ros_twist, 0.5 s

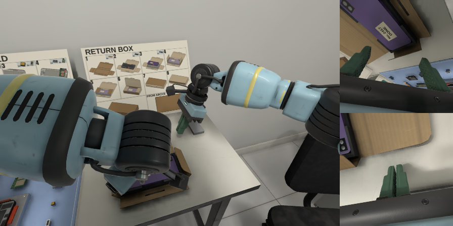R 632 -167 41, -2 35 -94, 100 4 -1, 3. L 470 10 94, 44 19 -88, -61 78 -14, 90. Base. Camera 223 -22 444, 77 -20 -61, -25 -97 0

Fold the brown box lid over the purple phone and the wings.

right_twist: {linear: {x: 0.071, y: 0.027, z: -0.035}, angular: {x: 0.18, y: 0.02, z: -0.01}}
right_gripper: {position: 0.000}
left_twist: {linear: {x: 0.002, y: -0.077, z: -0.059}, angular: {x: 0.42, y: -0.41, z: -1.03}}
left_gripper: {position: 0.086}
cmd_vel: {linear: {x: 0.000, y: 0.000}, angular: {z: 0.000}}
